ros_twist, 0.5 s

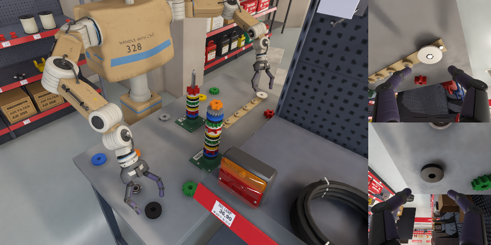R 619 -422 63, 57 -2 -82, 4 100 1, 74, tips 0 -45 146, 0 45 147. L 522 462 64, 42 -25 -87, 50 87 -1, 75, tips 0 46 146, 0 -46 147. Base. Camera 987 -646 754, -53 55 -65, 71 70 1

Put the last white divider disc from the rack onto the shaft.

right_twist: {linear: {x: 0.000, y: 0.000, z: -0.010}, angular: {x: 0.00, y: 0.00, z: 0.00}}
right_gripper: {position: 0.075}
right_thumb: {thumb_x: 0.000, thumb_y: 0.000, thumb_z: 0.000}
right_index: {index_x: 0.000, index_y: 0.000, index_z: 0.000}
left_twist: {linear: {x: 0.000, y: 0.000, z: 0.000}, angular: {x: 0.00, y: 0.00, z: 0.00}}
left_gripper: {position: 0.075}
left_thumb: {thumb_x: 0.000, thumb_y: 0.000, thumb_z: 0.000}
left_index: {index_x: 0.000, index_y: 0.000, index_z: 0.000}
cmd_vel: {linear: {x: 0.000, y: 0.000}, angular: {z: 0.000}}
